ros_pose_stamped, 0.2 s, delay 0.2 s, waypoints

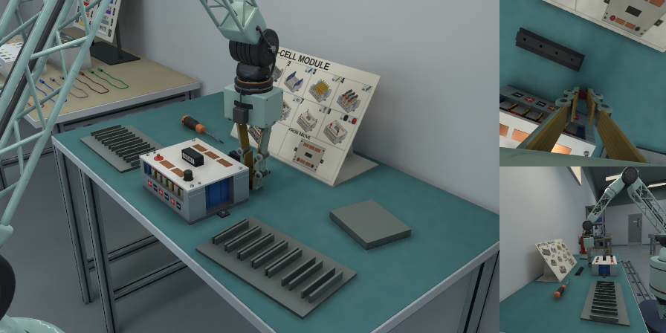R 242 -702 28, 0 0 -100, -96 -29 0, 19. Camera -680 3 668, 71 -53 -46, -60 -80 0
pose: {position: {x: 0.2417, y: -0.7019, z: 0.0282}, orientation: {x: -0.803, y: 0.596, z: 0.000, w: 0.002}}
gripper: {position: 0.0189}

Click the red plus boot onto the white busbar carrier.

pose: {position: {x: 0.2424, y: -0.7017, z: 0.0482}, orientation: {x: -0.803, y: 0.596, z: 0.000, w: 0.001}}
gripper: {position: 0.0000}
